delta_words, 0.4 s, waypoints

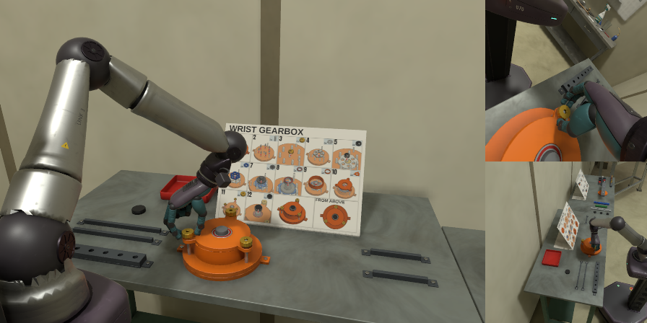R -142 498 807, 0 100 0, -99 0 -14, 30, tips 15 24 124, 24 69 125, 6 69 125, -9 40 65, -21 39 59. Base. Camera 586, -1 36 93, 100 1 0

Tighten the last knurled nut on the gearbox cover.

R away 1 tipnear 1 ccw 32 close 10t500500500i500490500m500492500r499501501l500500500 B500500500
